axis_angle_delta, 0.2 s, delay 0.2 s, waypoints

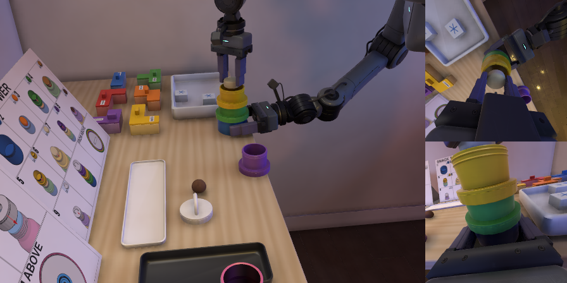R 479 -18 20, 86 51 -9, 51 -86 0, 81. L 476 -21 150, 0 0 -100, -97 26 0, 40. Base. Camera 156 955 557, 31 -81 -50, -94 -35 -3

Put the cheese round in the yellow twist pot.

right position: 0.0 0.0 0.0; rotation: -0.09 -0.80 -0.59 0.2; gripper: 7.3
left position: 0.0 0.0 -0.7; rotation: -0.12 -0.40 0.91 0.5; gripper: 3.8
base: 0.0 0.1 0.0
